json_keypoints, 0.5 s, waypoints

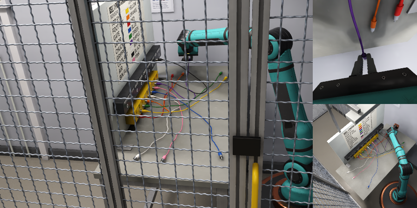R 832 -323 93, 29 -59 -75, 90 44 0, 13. Camera -253 1452 901, 54 -70 -47, -82 -57 -9
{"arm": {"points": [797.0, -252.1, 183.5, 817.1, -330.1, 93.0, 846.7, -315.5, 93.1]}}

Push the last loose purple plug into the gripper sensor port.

{"arm": {"points": [704.9, -133.8, 269.1, 772.3, -177.3, 179.3, 781.1, -159.3, 179.4]}}
